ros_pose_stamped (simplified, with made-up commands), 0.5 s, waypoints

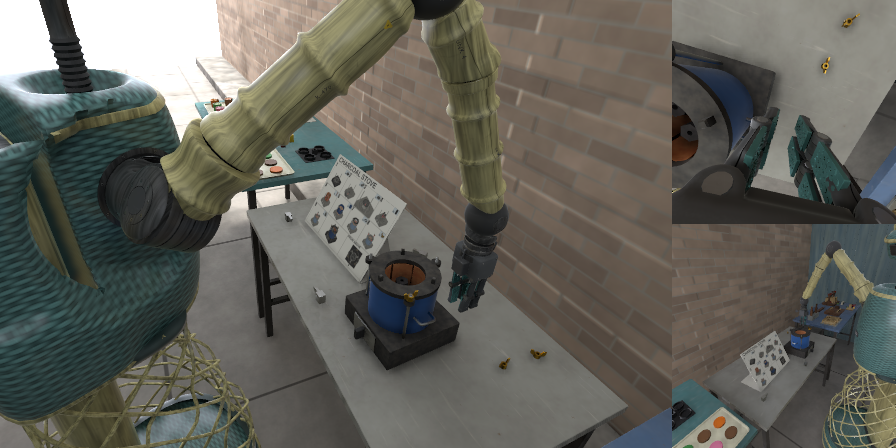R 571 -558 223, 0 0 -100, -35 -94 0, 24. Base. Camera -189 -813 892, 63 56 -54, 68 -74 3
pose: {position: {x: 0.5707, y: -0.5578, z: 0.2234}, orientation: {x: 0.984, y: -0.177, z: -0.002, w: 0.000}}
gripper: {position: 0.0240}
base: {forward: 0.0000, left: 0.0000, turn_left: 0.000}

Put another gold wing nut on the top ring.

pose: {position: {x: 0.6579, y: -0.6758, z: 0.0836}, orientation: {x: 0.991, y: -0.133, z: 0.000, w: 0.002}}
